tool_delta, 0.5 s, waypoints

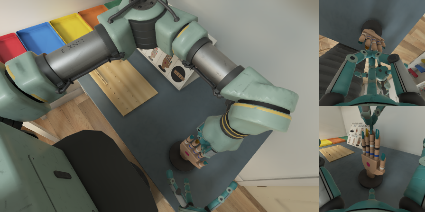R 180 527 32, 16 0 99, 85 50 -14, 142, tips 0 -109 127, 96 55 129, -96 55 129. L 187 436 113, -1 100 0, 99 1 12, 0, tips 0 7 146, 6 -3 146, -8 -4 146. Base. Camera 690, 10 88 46, 99 -11 0

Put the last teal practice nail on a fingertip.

R500500500500500500500t500500500i500500500m500500500 L501499503t499494497i497503498m507505496 B500500500
